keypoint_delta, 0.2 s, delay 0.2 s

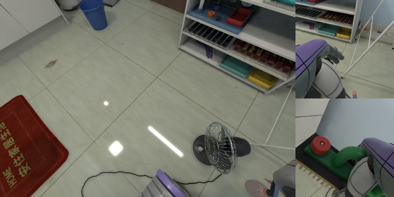R -167 393 -723, 1 100 -1, -30 -1 -95, 46, tips 16 10 124, 19 71 125, 4 71 124, -13 70 121. L 531 527 -155, 60 79 -12, -15 -3 -99, 96, tips 15 12 123, 21 -106 124, 4 -106 125, -13 -107 122. Base. Camera 1013, -6 90 44, 100 6 0

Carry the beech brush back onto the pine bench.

R500460500496499485505500514t501545488i501475491m500488495r501494498 L500461500500500501500500501t500500500m500500500r500500500
